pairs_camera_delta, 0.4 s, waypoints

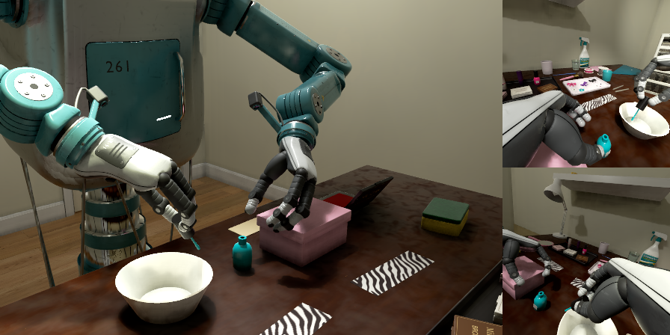R -94 62 617, 38 72 58, 81 4 -58, 9, tips 15 35 124, 21 58 125, 4 61 125. L 19 69 721, -59 79 -15, -55 -26 79, 46, tips 15 -16 124, 21 -78 125, 4 -78 125. Camera 367, 1 -95 -31

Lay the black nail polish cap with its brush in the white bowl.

R: position x=-27 y=+26 z=-16 rotation rx=+9.6 ry=+7.7 rz=-7.5 grip=-9 thumb thumb_x=+0 thumb_y=+6 thumb_z=-2 index index_x=+0 index_y=-2 index_z=-1 middle middle_x=+0 middle_y=-5 middle_z=-2 | L: position x=+19 y=-48 z=-2 rotation rx=+0.4 ry=-0.2 rz=+0.2 grip=+1 thumb thumb_x=+0 thumb_y=+0 thumb_z=+0 index index_x=+0 index_y=+0 index_z=-1 middle middle_x=+0 middle_y=+0 middle_z=+0
